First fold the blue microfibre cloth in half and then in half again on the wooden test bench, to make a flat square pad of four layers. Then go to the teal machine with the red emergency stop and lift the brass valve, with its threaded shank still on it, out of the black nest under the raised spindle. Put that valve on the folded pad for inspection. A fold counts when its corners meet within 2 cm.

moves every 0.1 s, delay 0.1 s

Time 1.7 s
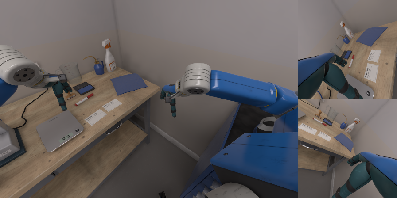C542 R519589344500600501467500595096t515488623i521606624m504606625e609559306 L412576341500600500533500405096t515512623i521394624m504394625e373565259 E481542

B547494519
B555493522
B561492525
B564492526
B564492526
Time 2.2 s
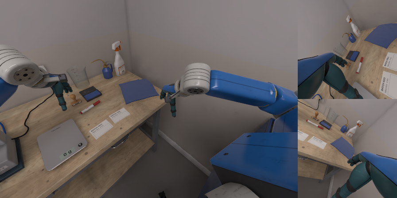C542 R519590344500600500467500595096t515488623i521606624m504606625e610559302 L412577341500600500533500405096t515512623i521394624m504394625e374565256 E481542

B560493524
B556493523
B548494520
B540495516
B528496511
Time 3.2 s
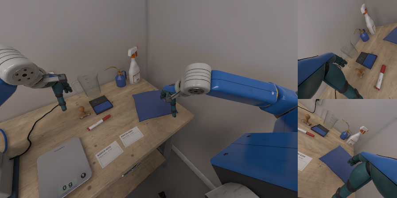C542 R519589343500600500467500595096t515488623i521606624m504606625e609558306 L412576340500600500533500405096t515512623i521394624m504394625e373564258 E481542

hold
hold
hold
hold
hold
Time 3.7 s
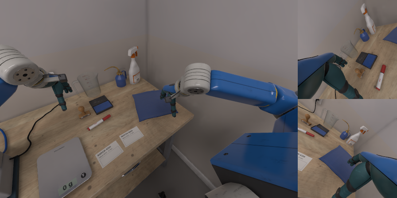C542 R519590343500600500467500595096t515488623i521606624m504606625e609558306 L412577341500600500533500405096t515512623i521394624m504394625e373564258 E481542

R500495499e499497501 L500495499e500496501
R500488500e499490501 L500488500e500489501
R500479499e499483501 L500479499e501482501
R500472498e499477501 L500472498e501476502
R500472497e499476501 L500472497e501476501
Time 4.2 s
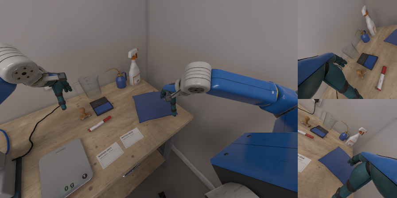C542 R519589343500600500468500595096t515488623i521606624m504606625e609559306 L412576341500600500533500405096t515512623i521394624m504394625e373565258 E481542

R500472498e499475501 L500472498e500475501
R500475499e499477501 L500476499e500477501
R500478500e499480501 L499478500e500479501
R500481500e499482500 L499481499e500482500
R500482499e500482500 L500481499e500481499
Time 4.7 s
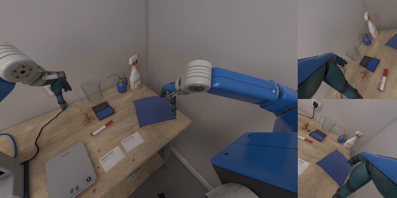C542 R519588343500600500467500595096t515488623i521606624m504606625e609558306 L412575341500600500532500405096t515512623i521394624m504394625e373564258 E481542

R500486498e500484499 L500486498e500484499
hold
hold
hold
hold
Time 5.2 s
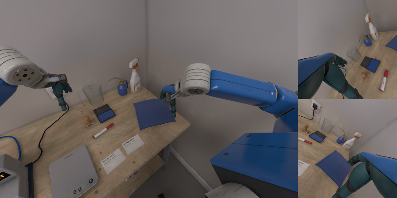C542 R519590343500600500467500595096t515488623i521606624m504606625e609558306 L412577341500600500533500405096t515512623i521394624m504394625e373564258 E481542

hold
R502501501t500503501i500497501m500496500 L506502500t500497501i500503501m500504500
R503506504t500512501i500488501m500488500 L514508502t500489501i500512501m500512500
R505514509500501500500m500488500 L525518505500501500500t500488501m500512500
R507521514t500512500i500489500m500488500 L534526509t500488500i500512500m500512500
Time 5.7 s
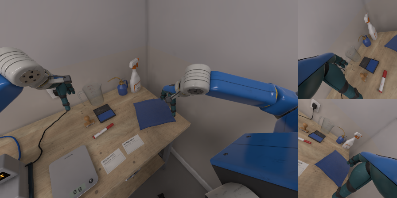C542 R520591345500600500468500595088t515495625i521597626m504599625e609558306 L416579342500600500532500405088t515505625i521403626m504402625e374565259 E481542

R509525517500501500500t500511500i500490500m500488500 L541532511500501500500t500489500i500510500m500512500
R509527518t500512500i500488500m500488500 L544533511t500488500i500512500m500512500
R509527518501501500500t500513500i500489500m500488500 L545534510501501500500t500487500i500511500m500512500
R509527518t500511500i500489500m500488500 L544535510t500489500i500511500m500512500
R509526517500501500500t500510500i500488500m500488500 L543534510500501500500t500490500i500512500m500512500
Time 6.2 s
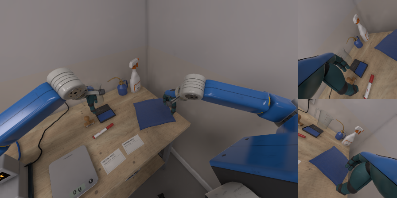C542 R524605354500600500469500595052t515513624i521580626m504580625e611563302 L436596347500600500531500405052t515487625i521420626m504420625e384574268 E481542

R508526517500501500500t500509500i500488500m500488500 L543534510500502500500t500491500i500513500m500512500
R508526517t500509500i500494500m500495500 L543534511t500491500i500506500m500505500
R508526518501502500500t500509500i500494500m500495500 L543535511t500491500i500506500m500505500
R508526518t500503499i500495499m500498499 L543534510501501500500t500497499i500505499m500502499e532513515
R508526517t501512496i500488497m500493498 L543534510t501488496i500512497m500507498e533512514
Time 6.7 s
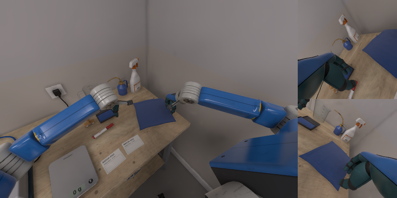C542 R528618363500600500471500596026t515527625i521567626m504567625e610569301 L457613353500600499529499404026t515473625i521434626m504433625e398583277 E481542

R508527517500501501500t500504499i500496499m500498499 L543534511501501499500t500496499i500504499m500502500e535511513
R508526517t501512497i500493498m500496499 L543534510t501488497i500506498m500503499
R507525517501501500500t499496502i500505502m500501501 L541532510501501500500t499504502i500494502m500499501
R507523516t500501500i499500500m500499500 L539530509501502500500m500499501
R505517511500501500500t499493502i500506501m500502501 L529522507
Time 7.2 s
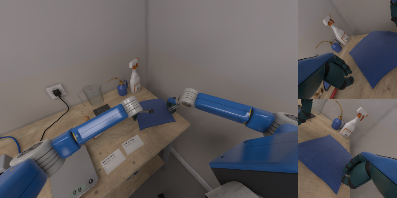C542 R532633372500600500473500596013t515534623i521561625m504563624e608576300 L478631358500600500528500404014t516466623i521439625m504436625e416589283 E481542

R504511507i500503501 L520515503i500498500
L508507501
R499500500
L499498498
hold
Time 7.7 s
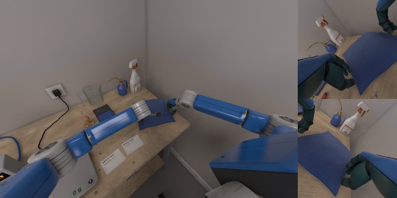C542 R533637375500600500473500596021t515529624i521565626m504565625e606579300 L485637360500600500527500404021t515471624i521435625m504435626e424591285 E481542

hold
hold
hold
R500497498 L499497498
R499496497
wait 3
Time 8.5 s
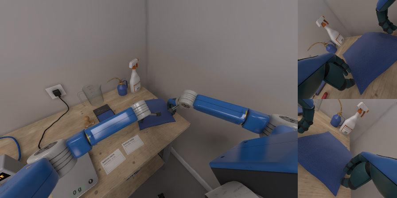C542 R533637375500600500473500596021t515529624i521565626m504565625e606579300 L485637360500600500527500404021t515471624i521435625m504435626e424591285 E481542

R502505498 L499504498
R504511497501500500500 L499511497
R506518496 L500518497499499500500
R506520496 L500520497
R505518497 L500518498
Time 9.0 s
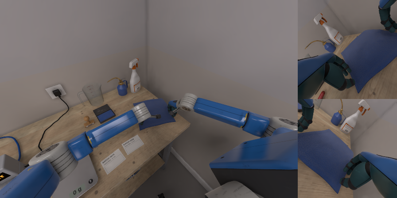C542 R535642374500600500473500596021t515529624i521565626m504565625e607580299 L485642360500600499527499404021t515471624i521435625m504435626e425593284 E481542

R502513498 L499513498
R500509498 L499509499e501501500
R499506498 L499506499
L499503499
R499499499
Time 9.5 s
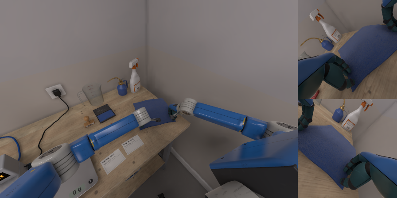C542 R536648374500600500473500596021t515529624i521564626m504565625e606584297 L485648360500600499527499404021t515471624i521435625m504435626e426595283 E481542

L499499498
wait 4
R500499499
R500500499 L499499499
L499500499
R499500499
R499500499 L500500499
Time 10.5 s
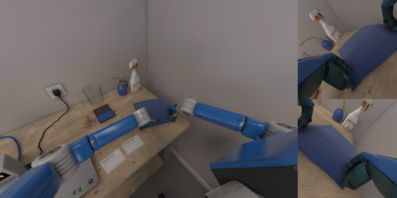C542 R536648374500600500473500596021t515529624i521564626m504565625e606584297 L485648360500600499527499404021t515471624i521435625m504435626e426595283 E481542

L500500498
R500500498500498499500i500501499 L501500497500499500500
R500500498500497499500 L502500494500497500500
R500500498500495500500t501499501 L504500490500495500500
R501500498500493500500i501501500 L507500486500493500500
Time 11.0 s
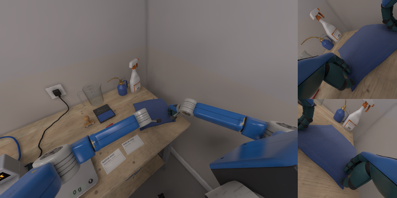C542 R536649374501600501471500596021t515529624i521565625m504565625e606584297 L486649359500600500530500405021t515471624i521435625m504435626e427596283 E481542

R502500498500490500500m500500501 L509500482500491500500
R502500498500488500500 L511499479500489500500
R502500498500488500500i500500501 L511499478500488500500t501501500m500500499
R503500498500488500500t499498500 L512500478500488500500
R502500498499489500500m500501500 L510500481500490500500
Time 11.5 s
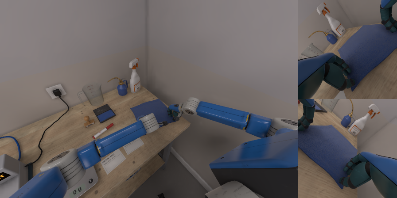C542 R537649374500600501454499589020t516530625i522565625m504564626e608580298 L491649350500600500546500411021t515471624i521435625m504435625e431599281 E481542

R502500499499490500500 L509500484500491500500
R501500499500493500500t499498500 L505500488500493500500
R501499499500496500500t499498500i500499500 L504500491500495500500t500501501m500500501
hold
R500499499500499500500t499498500 Lt500502501
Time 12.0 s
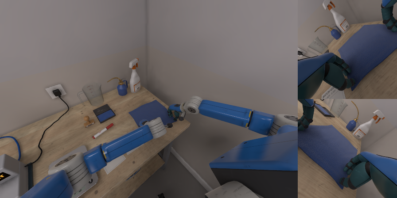C542 R538649374500600500444500583021t515529624i521565626m504565625e609576299 L494649344500600500556500417021t516471624i521435625m504435625e436602279 E481542

Lm499500500
hold
Lt499502500
R500497499t499496500i499503499m499504500 L499497499t499505500i500498501m500497500
R500492498i499504499m499505500 L499492499t499506500i500497501
R497485501 L498485502m501497500
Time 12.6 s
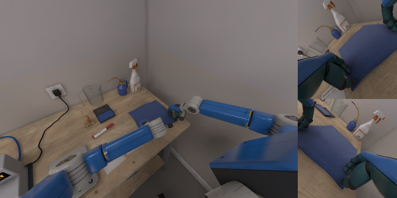C542 R538648373500600500443500582023t515527624i521565625m504565625e609576299 L494649344500600500557500418022t515471624i521435625m503434625e436602279 E481542

R493478507t501500500i500501500m500501500 L494478507t500501500i500499500m501499500
R486475517m501499500 L487475516t501498500i500500499
R479476528t501502500i501499501m501498500 L479476528m500501500
R471481537 L473482538e493480515
R468489542 L471489543e495479514
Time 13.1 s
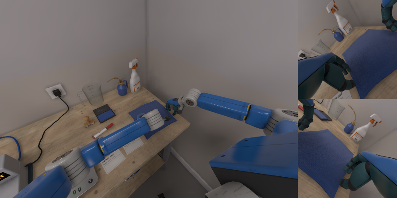C542 R533640380500600500443500582027t515525624i521568625m504568625e606574304 L489640350500600500556500417027t515474625i521433625m504432625e433598282 E481542

R467495543 L469495545500500500500e498481513
R468499542 L470499544e502482511
R469501542 L470501543e505482512
R468502543 L470502543
R471502538 L472502538
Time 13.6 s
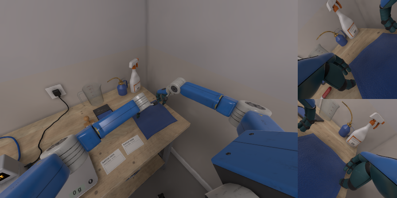C542 R518638401500600499443501582026t515526624i521567626m504567625e585579318 L475638372500600499557499418026t515474625i521433625m504433625e433589288 E481542

R476501530 L477501531
R485500519 L486500519
R494499508 L494499507
hold
hold
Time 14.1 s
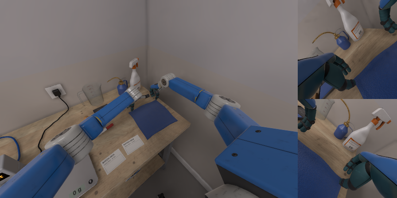C542 R508639414500600500443500582026t515526624i521567626m504567625e568579326 L466639385500600499556499417026t515474625i521433625m504433625e438582291 E481542

hold
R501506499500501500500 L501507499
R502513500500502499500 L502514500500501500500
R502518500 L502518500e512498501
R501516500500501500500 L501516500e510494502
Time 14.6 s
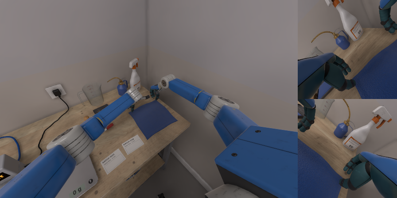C542 R509642415500600500444500583026t515526624i521567626m504567625e567580326 L467642386500600500556500417026t515474625i521433625m504433625e440583292 E481542

R500513498 L500512499e508494502
R500508498 L500508498e506497501
R500503498 Le504499500
L499500498
hold
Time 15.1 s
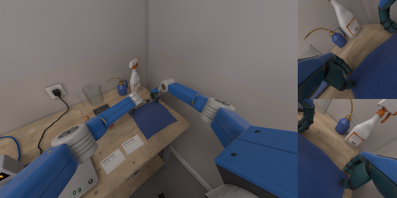C542 R509648415500600500445501583026t515526624i521567626m504567625e564583325 L467648386500600500556500417026t515474625i521433625m504433625e442581292 E481542

R499498498
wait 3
R499498498
hold
hold
R499499498 L498499497
R499500498 L499500497
R500502498 L499502498
R500502498 L500502498
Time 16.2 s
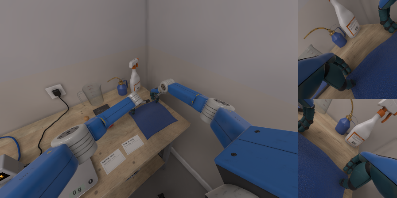C542 R509648415500600500445500583026t515526624i521567626m504567625e564583325 L467649386500600500556500417026t516474625i521433625m504433625e442582292 E481542

R500503498 L499503498
hold
R500503499t500499501 Lt500501500
hold
R500504500
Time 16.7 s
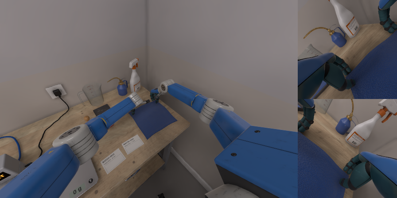C542 R509649416500600500445500583025t515527624i521567626m504567625e563583326 L467649387500600500556500417025t515473624i521433625m504433625e443582293 E481542

R500504499t501498501 Lt500502500
Rt501505500i500494500m500495500 Lt500496500i500504500m500505500
hold
Rm500495500 L499503499i500504500m500505500
Rt501514496i499492497m500496498 Lt500499500i500501500m500501500
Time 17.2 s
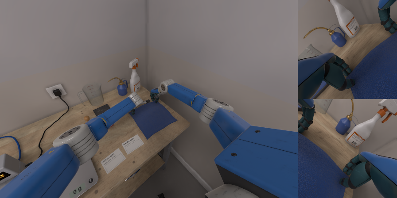C542 R509649416500600500445500583019t515529625i521562626m504563625e563583327 L467649387500600500556500417020t515471624i521436625m504437625e443582293 E481542

Rt502524492i499486495m500494497 Lt501488497i500508498m500504499
Rt502521493 Lt503477492i499515495m500507497
Rt501510496i500495498m500498499 Lt503473490i499516494m500509496
Rt501506498i500496499m500500501 L498502500t502484494i499510497m500506498
R500503499t501503499i500498499m500501501 L498502499t501489497i500507498m500502500
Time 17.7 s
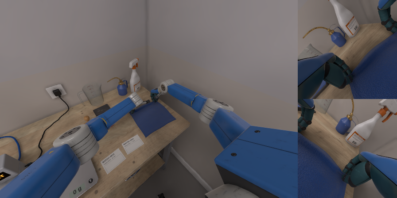C542 R509649416500600500445500583003t515540622i521556624m504558623e563584326 L467650387500600500556500417001t516460622i520444623m504444623e443582293 E481542

Rt500501500i500499500m500501501 L498503499t501493498i500505499
Rt501508497i499494498m500498499 Lt502484493i500512495m500505498
R500504500t502519492i499487495m500494498 Lt503476489i499517493m501508497
Rt504525488i499482492m500492496 Lt503475488i499518492m501508497
Rm500493497
Rt503525488 Lt503475487i498518492m500508496
Rt503525488m501494498 Lt503475487m500509496
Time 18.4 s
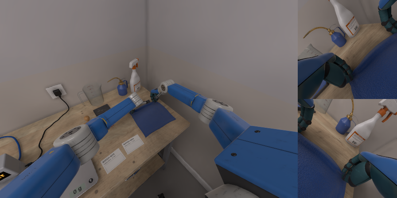C542 R509649416500600500445500583000t516542622i525555624m504556623e563584327 L467650387500600500556500417000t516459622i524445624m505445624e443582293 E481542

Rm501493498
Ri494484493 Lt503474487
Rt503525488m500492497 Li495517492m500509496
Ri495482492
R501504500t505526487i498481491
R502503500m501492497 Li495518492
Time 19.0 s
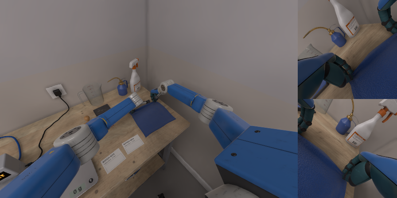C542 R509649416500600500445500583000t514542622i521555624m504556624e563584327 L467650387500600500556500417000t516458622i524446624m504446624e443582293 E481542

R503499498i498480491 L499499498500500500500
R504494496 L501492496t503473487e490498501
R507483492 L504482491m501509496e482494502
R509472487t505527486m500491496 L507472486e479492502
R511465482 L510467481
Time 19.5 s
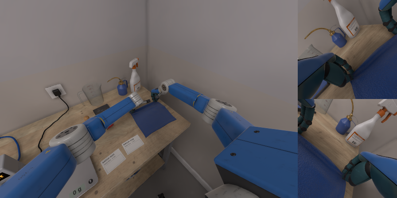C542 R510647413500600499445501583000t514542622i521554625m505555624e567583324 L468647385500600500556500417000t517458622i527447624m504447624e439581292 E481542

R513466478 L512467478t502473486m500510495
R516470476 L514470476i493518492
R518475475 L516475475
R520482473 L518483472t503473486i495519491
R521488470 L519490470i500521489
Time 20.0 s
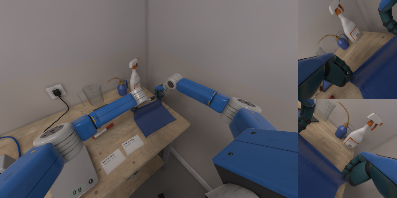C542 R517633404500600500445500583000t514542622i521554625m504555624e584578320 L475633375500600501555500417000t515458622i520445625m504447624e430580292 E481542

R523496468 L520498468e500505498
R523503468 L520504468
R522511470 L519511469i499521490
R521515472 L519516471
R518518474 L517518474
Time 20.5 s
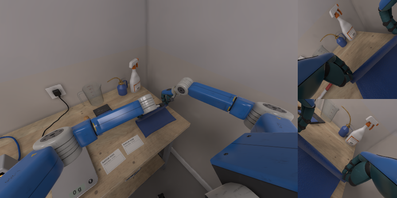C542 R527633389500600500445500583000t514542622i521554625m504555624e599575310 L485633361500600501556500417000t516458622i521445625m504447624e430584290 E481542

R516518477 L515518477
R513516481 L511516481
R510514485e509499490 L508514485
R508512488 L507513488
R507511490 L506512489
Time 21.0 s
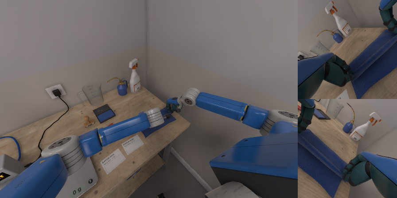C542 R534642379500600500445500583000t514542622i521554625m504555624e606576302 L492641351500600500556500417000t518458623i524445625m505448624e432590287 E481542

R505508492 L504509491
R503505494 L502505494
R501502496
Rt505527487 Li496520490
Rt504518492i499487494m501496498 Lt500482492i496513494m500504498
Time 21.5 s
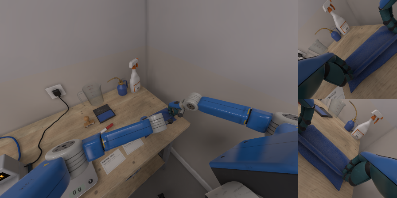C542 R537646376500600500445500583000t514542622i521554625m504555624e608576300 L494646348500600500556500417000t518458623i524445625m505448624e434593286 E481542

R500498499t502501499i500500499m500504500 Lt499500499i498500498m500494500
Rt501488502i500510501m500509501 Lt499512502i500491500m500487501
Rt501485502i500511501m500510501 L499498498t498515502i500490500m500487501
Rt501485502i500511501 Lt498516502i500491500m500490501
Rt500494501i500504500 Lt499507501i500496501m500497501
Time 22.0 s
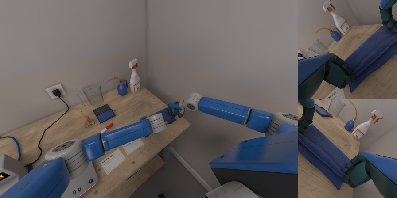C542 R537646376500600500445501583014t515534624i521562625m504563625e608576300 L494646347500600500556500417014t516466624i521438625m504437625e434593286 E481542

Rt500499500m500501500 Lt500501500i500500501
Ri500498500m500499500 Li500501500
R499497499m500499500
Ri500499500 L499497499
hold
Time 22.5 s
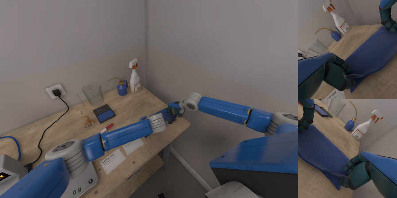C542 R537646376500600500445501583023t515528624i521565626m504565625e608576300 L494646347500600500556500417023t515472624i521435625m504434626e434593286 E481542

hold
R499497498 L500498499
L500497499
hold
R500497499
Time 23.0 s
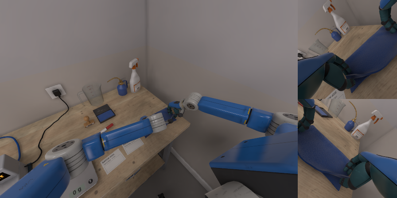C542 R537645376500600500445500583023t515528624i521565626m504565625e608576300 L494645348500600500556500417023t515472624i521435625m504434626e434593286 E481542

hold
hold
hold
R499494499t500498500i500502500m500502500 L499493498t500502500i500498500m500498500
R499488498 L499487498
R499479498t500499500 L499478499e498489506
